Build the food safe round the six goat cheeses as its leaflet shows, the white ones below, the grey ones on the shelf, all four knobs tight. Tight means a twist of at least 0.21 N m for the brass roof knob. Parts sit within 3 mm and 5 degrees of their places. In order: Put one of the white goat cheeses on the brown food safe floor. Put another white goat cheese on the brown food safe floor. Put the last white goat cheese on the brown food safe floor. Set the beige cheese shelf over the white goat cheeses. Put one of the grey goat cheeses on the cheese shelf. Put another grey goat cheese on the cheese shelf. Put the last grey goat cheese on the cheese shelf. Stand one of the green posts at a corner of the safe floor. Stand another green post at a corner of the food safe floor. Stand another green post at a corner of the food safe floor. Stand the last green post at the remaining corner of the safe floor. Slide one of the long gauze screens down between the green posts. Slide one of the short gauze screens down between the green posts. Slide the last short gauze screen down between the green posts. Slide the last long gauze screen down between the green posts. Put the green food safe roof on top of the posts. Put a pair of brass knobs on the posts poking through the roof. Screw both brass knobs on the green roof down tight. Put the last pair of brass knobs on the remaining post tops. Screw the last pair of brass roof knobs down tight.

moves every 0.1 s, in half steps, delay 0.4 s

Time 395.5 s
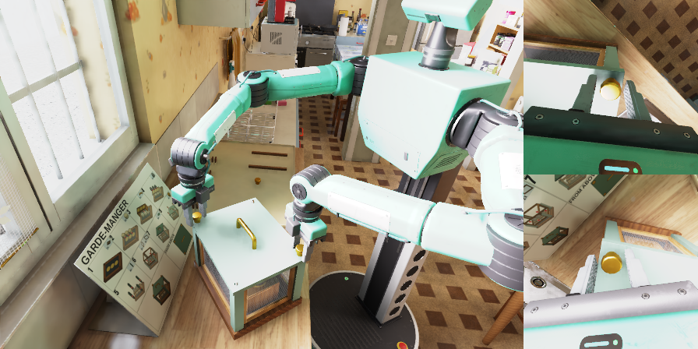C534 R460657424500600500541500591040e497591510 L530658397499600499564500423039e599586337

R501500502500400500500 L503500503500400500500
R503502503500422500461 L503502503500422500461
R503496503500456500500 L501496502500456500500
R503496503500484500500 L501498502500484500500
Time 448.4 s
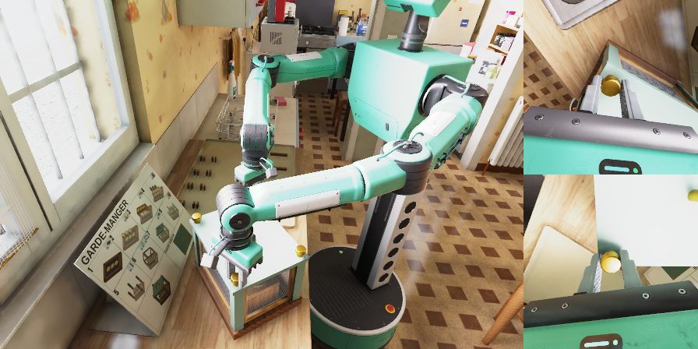C534 R500657449500600500418500443027e506585541 L490656374500600500430500571026e581591400

hold
hold
R503502503500500500515 L503500503500500500514
R503502503500500500513 L503500503500500500513
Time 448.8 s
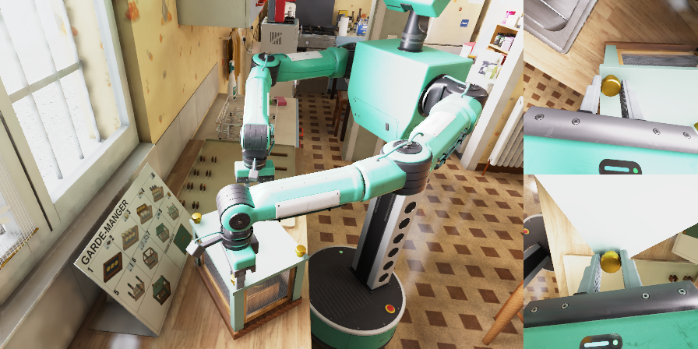C534 R500657449500600500401500485027e506584541 L490656374500600500463500593026e581592400

hold
L504496505
R501496504500484500500 L504494505500482500500
R501496504500456500500 L504494505498454501500
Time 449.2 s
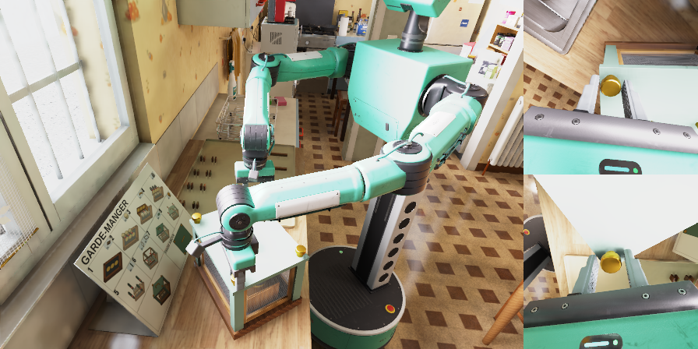C534 R500658449500600500401500485042e506584541 L490656374500600500463500593040e580592400

R500498503500426500500 L504496505498424501500
R501498502500400500500 L504498505500400500500
R503498503500384500500 L503498503500384500500
R503498503500380500500 L501498504500380500500
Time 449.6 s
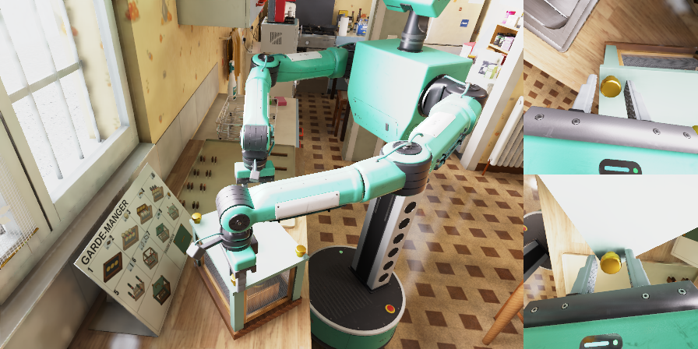C534 R500658449500600500403500477040e506584541 L490656374500600500455500589039e581592400

R501498504500380500500 L502496506500380500500
R503498503500380500500 L504496505500380500500
R503498503500378500500 L503496503498378501500
R503500503500380500500 L503498503498380501500
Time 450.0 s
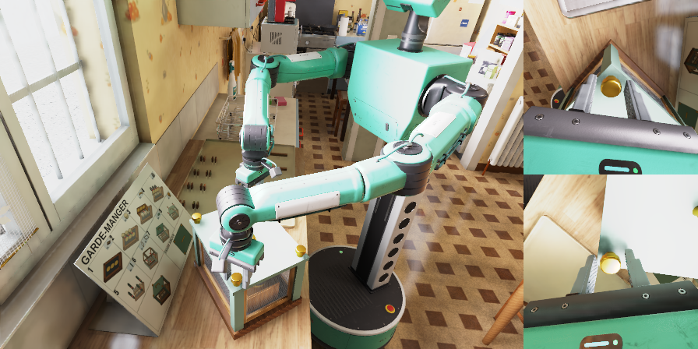C534 R499658448500600500454500411040e506586541 L490656373500600500403500524039e581592400

R501498504500378500500 L503498503498378501500
R501498504500378500500 L504498505500378500500
R503498503500378500500 L504496505500378500500
R503498503500378500500 L503496503500378500500
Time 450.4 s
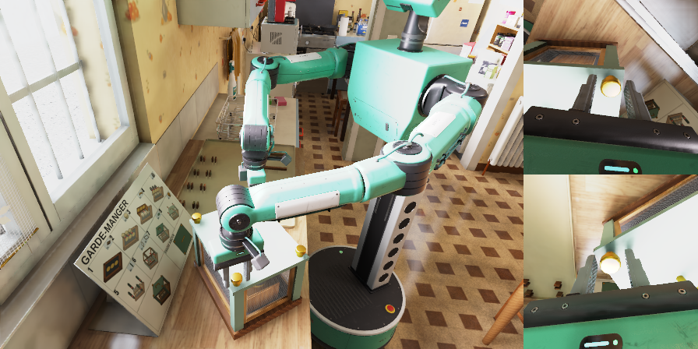C534 R500658448500600500539500408040e506587541 L490656374499600500420499440039e581592400

R503498503500380500500 L503496503498380501500
R501498504500378500500 L504498505498380501500
R501498504500378500500 L504498505498378501500
R501498504500378500500 L504496505500376500500e485496513
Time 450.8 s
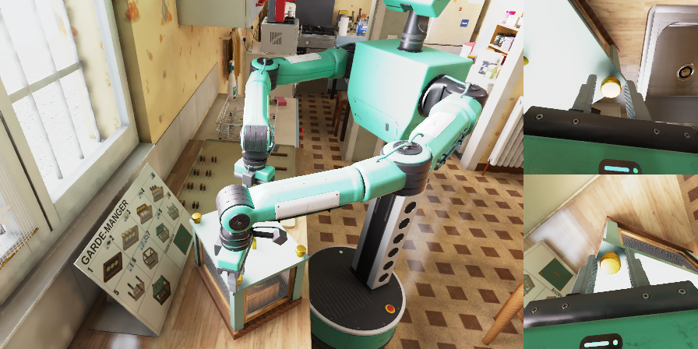C534 R500658448500600501596501473040e506588541 L490656373500600500496500400039e581592400

R501498504500380500500 L503496503500380500500
R501498504500378500500 L503496503500378500500
R500498503500380500500 L504498505500378500500
R501498502500380500500 L504498505499380498500
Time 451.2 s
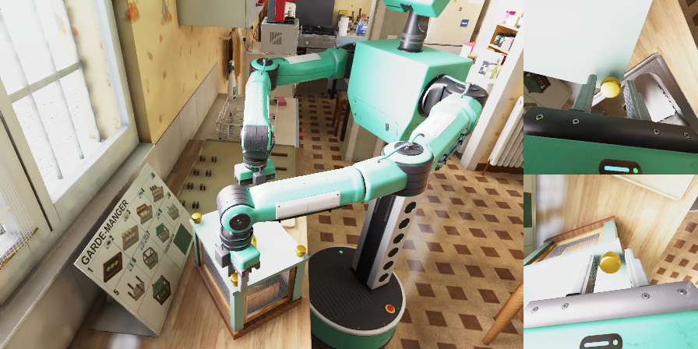C534 R500658448499600500588501548040e506588541 L490656373499600499567500426039e581592400

R503498503500378500500 L504496505499380498500
R501498504500378500500 L502496506498378501500
R501498504500378500500 L504496505498378501500
R501498504501378502500 L504496505500378500500
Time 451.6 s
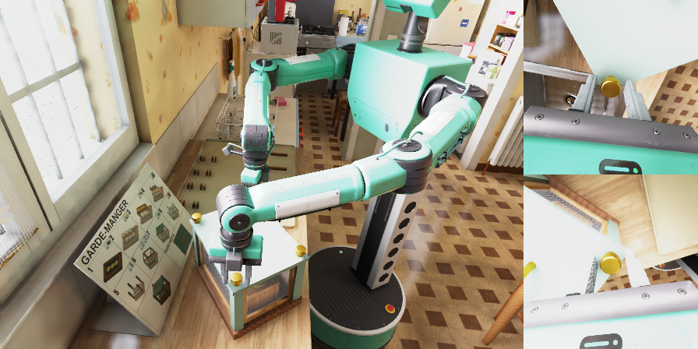C534 R500658448499600500507501600040e506589542 L490656373500600499599500516039e580591400

R503498503501388502500 L504496505500388500500
R501498502500408500500 L504498505500408500500
R500498503500438500461 L503498503500438500461
R501498504500470500500 L503498503500470500500
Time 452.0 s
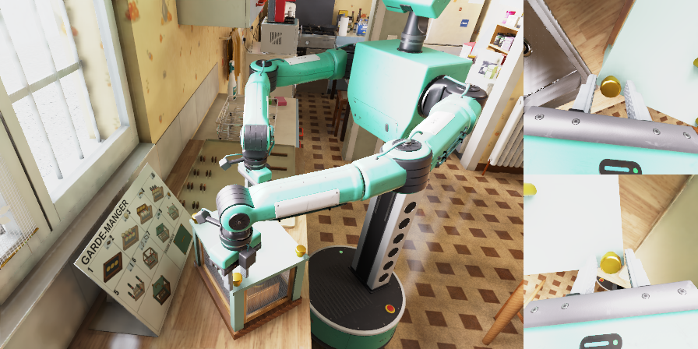C534 R500658449500600499435500576040e506590542 L490656373500600499559501581039e581590400

L502496506
hold
R501498504500518500500 L504496505500516500500
R501498504500546500500 L504496505500544500500
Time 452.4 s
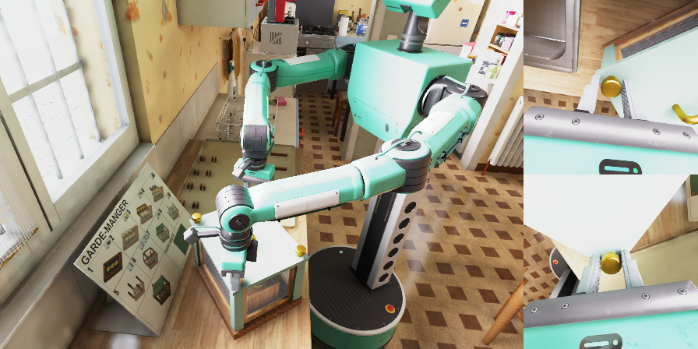C534 R500658448500600499404500528027e506590542 L490656373500600500505500600027e580590400

R501498504500576500500e504494492 L504496505500576500500
R503498503500602500500 L504496505500602500500
R503498503500616500500 L504496505500618500500
R503498503500620500500 L502496506500622500500
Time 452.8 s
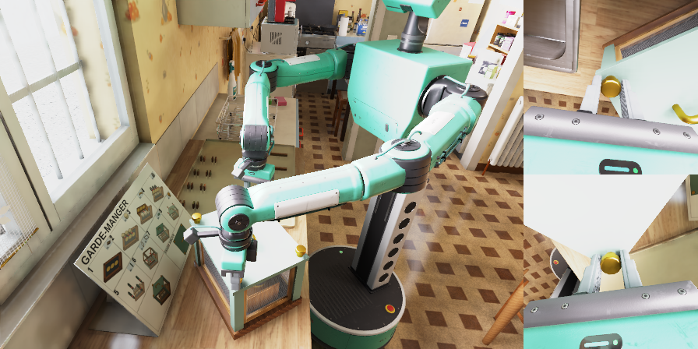C534 R500658448500600499406500535027e506590542 L490656373500600500512500599026e580590400

R503498503500620500500 L502496506500620500500
R503498503500622500500 L502496506500622500500
R503498503500622500500 L502496506502624499500
R503498503497622500500 L504496505502622499500
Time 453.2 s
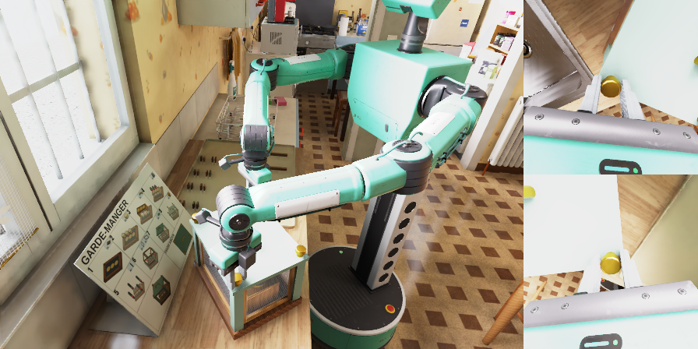C534 R499658448499600500465500594027e506589542 L490656373500600499583501555026e581591400

R503498503497622500500 L504496505500620500500
R503498503499622498500 L504496505500620500500
R503498503500622500500 L504496505500622500500
R503498503500622500500 L504496505500622500500
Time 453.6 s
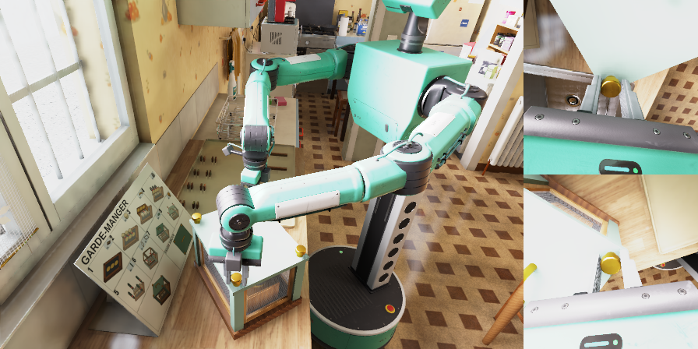C534 R499658448499600500541500591027e506588541 L490656373500600499598500481026e581591400

R503498503498620501500 L504496505500622500500
R503498503498622501500 L504496505500622500500
R503498503499622498500 L504496505500622500500
R503498503499620498500 L504496505500620500500
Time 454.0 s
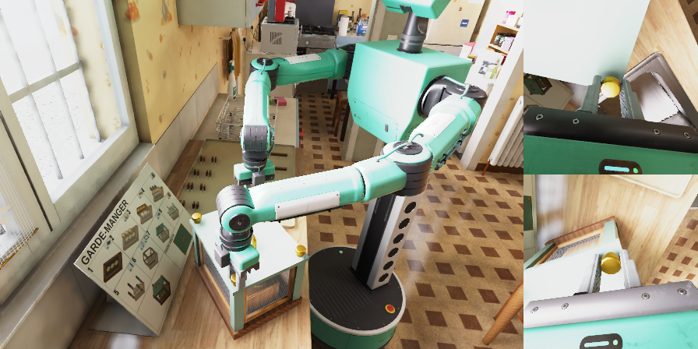C534 R499658449499600500597501526027e506588541 L490656373499600499548500412026e581592400

R503498503498620501500 L504496505500620500500e483498514
R503498503498622501500 L504496505500622500500
R503498503497622500500 L504496505500622500500
R503498503499622498500 L504496505500622500500
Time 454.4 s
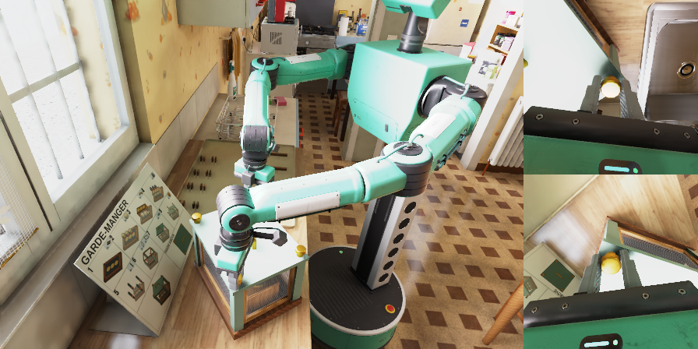C534 R499658449500600500581501441027e506588541 L490656373499600500462499408026e581592400

R503498503499622498500 L504496505500622500500
R503498503497622500500 L504496505500622500500
R503498503498622501500 L503496503499622498500
R503498503498622501500 L503496503499622498500
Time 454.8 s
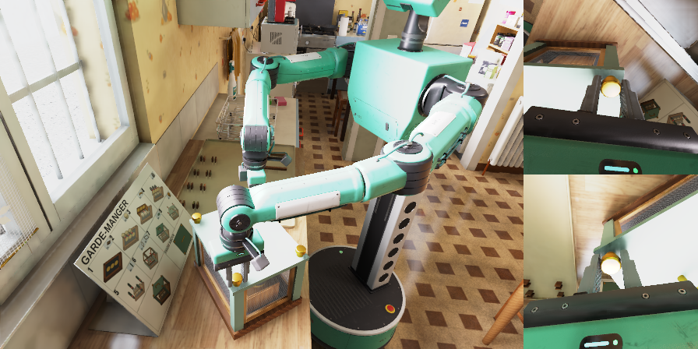C534 R500658449500600500506500400027e506586541 L490656374499600500404499471026e581591400

R503498503497610500500 L504496505500610500500
R503498503497592500500 L504496505500592500500
R503498503500562500500e504496492 L504496505500562500500
R501498504500530500500 L504496505500530500500
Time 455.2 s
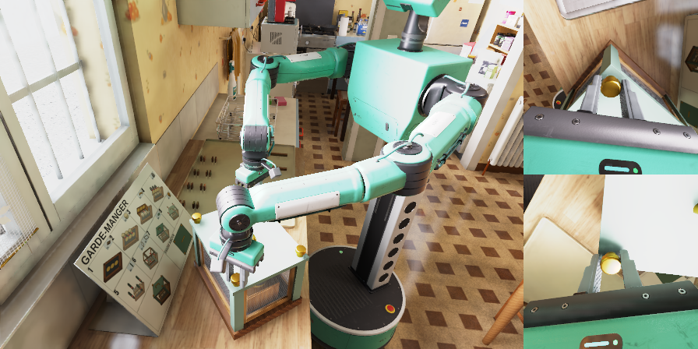C534 R500658449500600500426500432027e506586541 L490656373500600500417500556026e581592400

hold
hold
R501498504500500500515 L502496506499500498514
R503498503500500500513 L504496505500500500513
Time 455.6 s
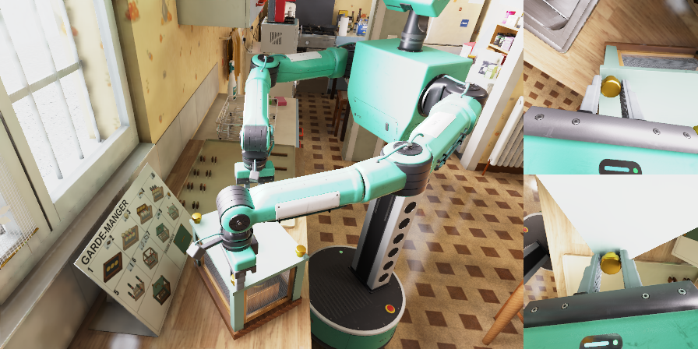C534 R500658448500600500401500484027e506585541 L490656373500600500462500592026e581592400

L504496505500500500500
L503498503
R501498504500496500500 L503498503500496500500
R501498504500470500500 L504498505500470500500
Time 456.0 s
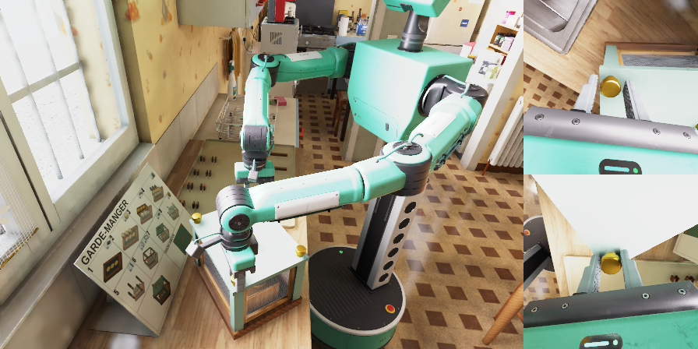C534 R500658449500600500401500485042e506584541 L490656374500600500463500593040e581592400

R501498504500440500500 L504496505500440500500
R503498503498412501500 L504496505498410501500
R501498504498390501500 L503496503498390501500
R501498504500382500500 L503498503500382500500
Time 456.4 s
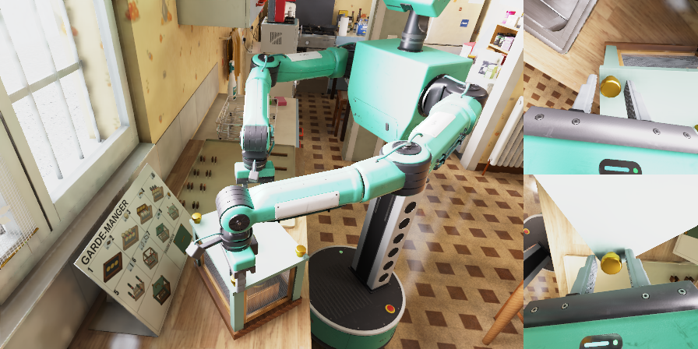C534 R500658449500600500403500476040e506585541 L490656373500600500455500589039e581592400

R500498503501380502500 L502498506500380500500
R501498502501380502500 L502498506500380500500
R503498503500378500500 L504496505498380501500
R503498503500378500500 L504496505498378501500
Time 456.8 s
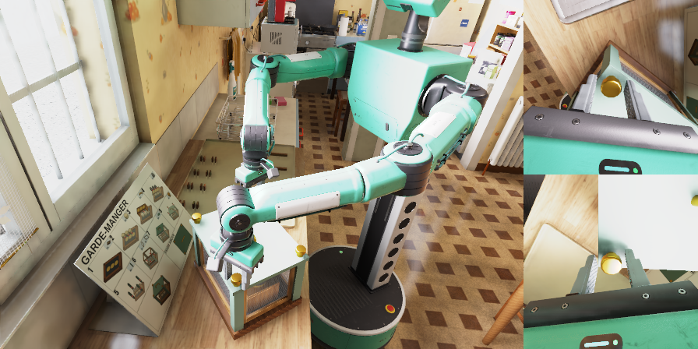C534 R500658449500600500445500417040e506586541 L490656373500600500406500534039e580592400

R501498504500378500500 L503496503498376501500
R501496504500378500500 L503496503500378500500
R501498504500378500500 L504496505500378500500
R503498503500378500500 L502498506498378501500
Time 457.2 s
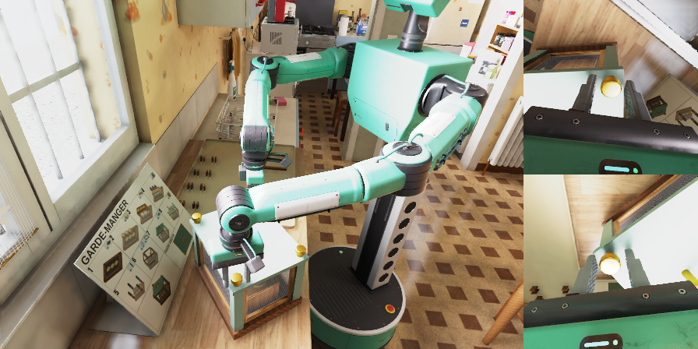C534 R500658448500600500519500402040e506587541 L490656374500600499409499460039e581592400

R503498503500380500500 L503498503498380501500
R503498503500378500500 L503496503498378501500
R501498504500378500500 L504496505500378500500e487498513
R501498504500378500500 L504496505500378500500
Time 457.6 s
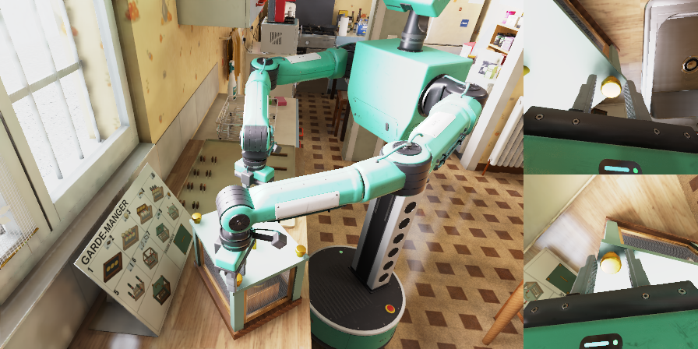C534 R500658449500600500593500462040e506588541 L490656374500600499485499401039e581592400

R501498504500378500500 L503496503498378501500
R500498503500378500500 L504498505498380501500
R500498503500378500500 L504498505500378500500
R503498503500378500500 L504498505500378500500
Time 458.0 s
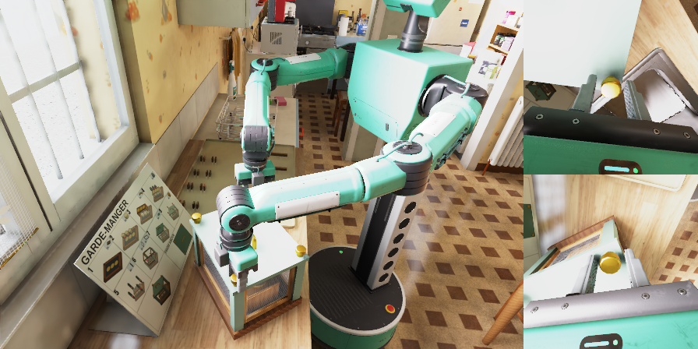C534 R500658449499600500592500539040e506588541 L490656373500600499559500419039e581591400

R503498503500378500500 L502496506500378500500
R501498504500378500500 L504496505500378500500
R501498504500378500500 L504496505500378500500
R503498503500378500500 L504498505500378500500
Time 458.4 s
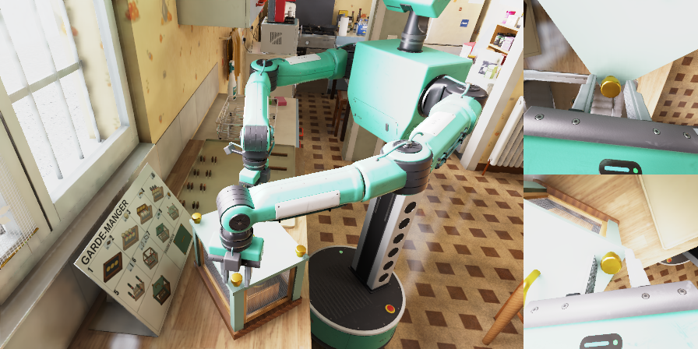C534 R500658448499600500518500598040e506589542 L490656373500600499600500505039e581591400

R501496502500384500500 L504498505500382500500
R500496503500398500500 L503496503498398501500
R501498504501422502461 L503496503497422500461
R501498504500454503500 L504496505500454500500
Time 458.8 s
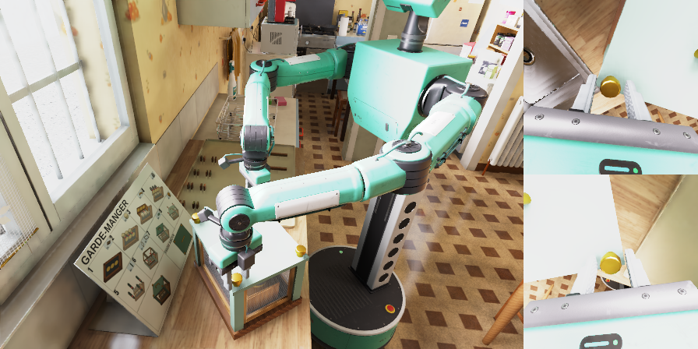C534 R500658449500600499435500576040e506590542 L490656373500600500559500581039e580591400

R503498503498484501500
L504496505500498500500
R503498503500506500500 L504496505500506500500
R503498503500530500500 L502496506500530500500
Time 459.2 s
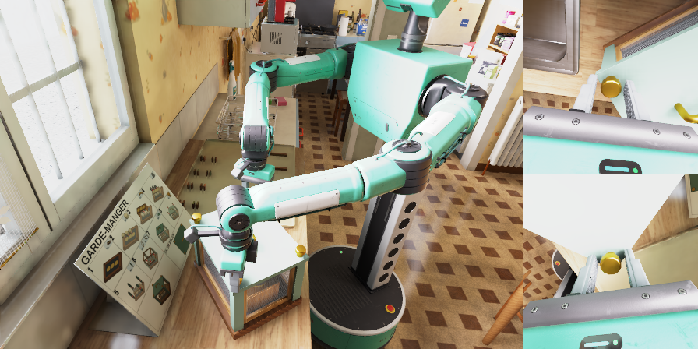C534 R500658449499600500404499528027e506590542 L490656373500600499505501600027e580591400

R503498503500560500500 L504496505500560500500
R501498504500590500500 L504496505500590500500
R501498504499610498500e503498495 L504496505502610499500
R501498504499620498500 L504496505502620499500
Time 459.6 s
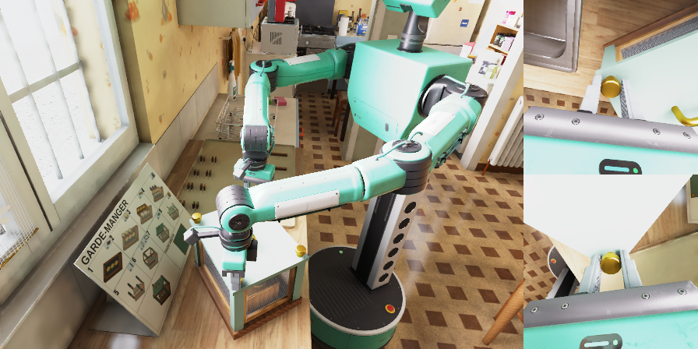C534 R500658449499600500406500535027e506590542 L490656373500600499513501599026e581591400

R503498503500622500500 L504498505502622499500
R503498503498622501500 L504498505502622499500
R503498503498622501500 L504498505500622497500
R503498503500620500500 L504498505499620498500
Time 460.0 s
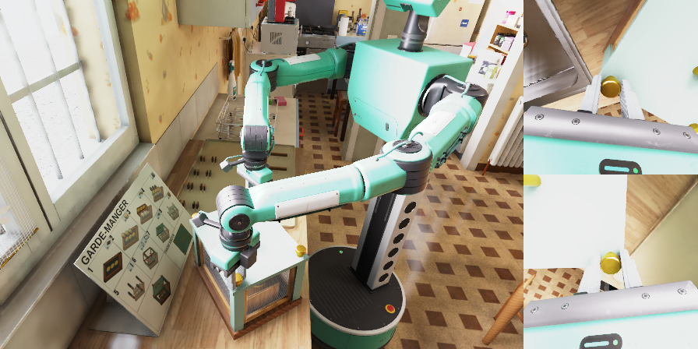C534 R499658449499600500445500583027e506589542 L490656373500600499568501573026e581591400

R503498503499622498500 L504498505499622498500
R503498503497622500500 L504498505500622497500
R503498503498620501500 L504498505500622497500
R503498503500622500500e505494493 L504498505499622498500
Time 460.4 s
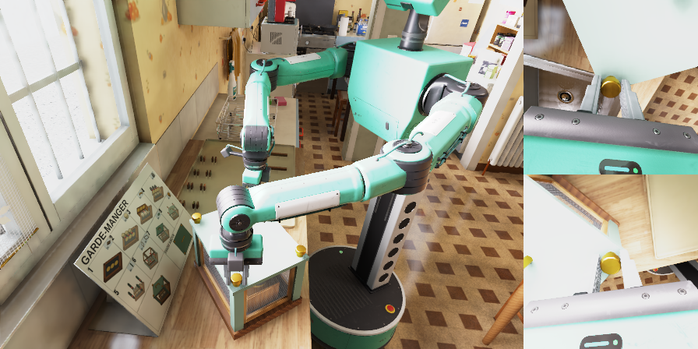C534 R499658449499600500541500591027e506589541 L490656373499600499598501481026e581591400

R503498503498622501500 L504498505500620500500
R503498503498622501500 L504498505500622500500
R503498503498620501500 L504498505500622500500
R503498503498620501500 L504498505500620500500
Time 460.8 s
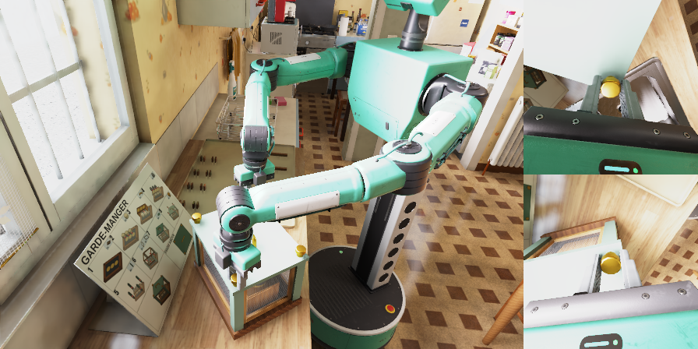C534 R499658449499600500597501526027e506588541 L490656373499600499548500412026e581591400

R503498503500622500500 L504498505500622500500
R503498503500622500500 L504498505500622500500
R503498503500622500500 L504498505500622500500
R503498503498622501500 L504498505500622500500
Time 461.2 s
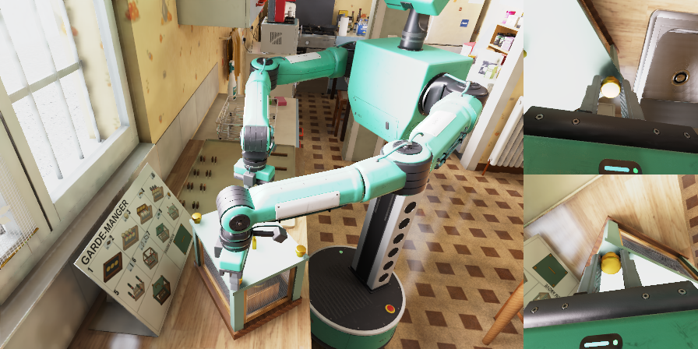C534 R500658449499600500587501451027e506588541 L490657373499600500472499404026e581591400

R503498503498622501500 L504498505500622500500
R503498503499624498500e502492493 L504498505500622500500
R503498503499622498500 L504498505500622500500e482504512
R503498503500622500500e501498494 L504498505500624500500
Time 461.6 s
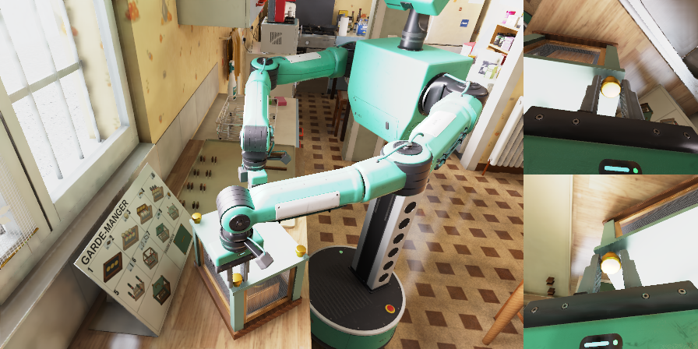C534 R500658449500600500506500400027e506587541 L490657373499600500404499471026e581592400

R503498503500618500500 L504498505499618498500
R503498503500604500500 L504498505499602498500
R503498503500580500500 L504498505499578498500
R503498503500546500500 L504498505499546498500
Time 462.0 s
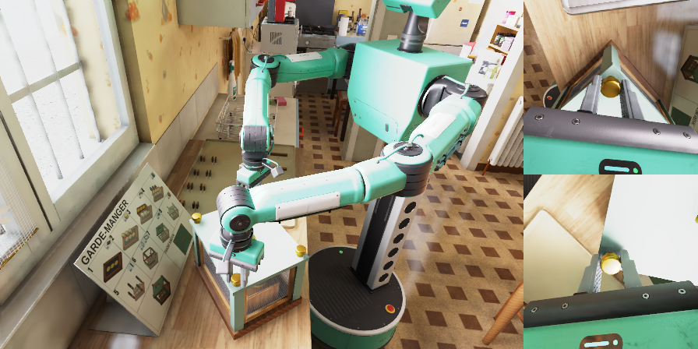C534 R500658448500600500427500432027e506585541 L490657373499600500417500556026e581592400

hold
hold
L504498505500500500500
hold
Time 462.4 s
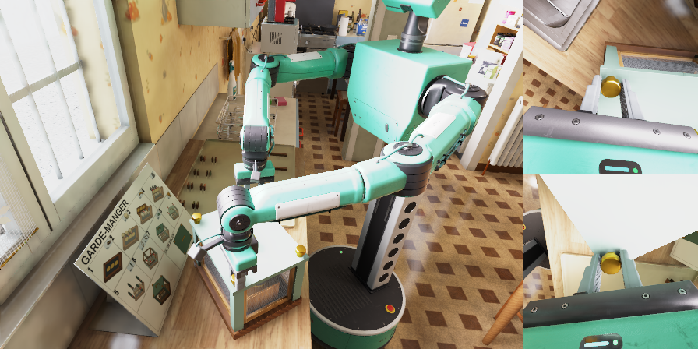C534 R500658448500600500401500484027e506585541 L490657373499600499461500592026e581592400

R503498503500500500514 L504498505500500500515
R503498503500500500513 L504498505500500500513
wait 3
R501498504
hold
hold
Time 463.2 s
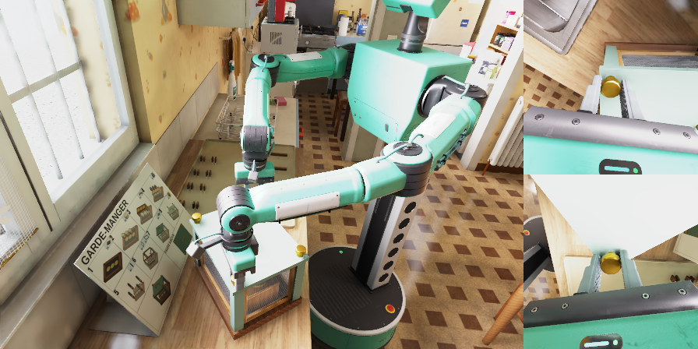C534 R500658448500600500401500485040e506585541 L490657373500600500462500593026e581592400

R501498504500494500500 L501496504500496500500
R501498504500470500500 L501496504500472500500
R501498504500442500500 L503496503500440500500
R501498504500412500500 L504496505500410500500
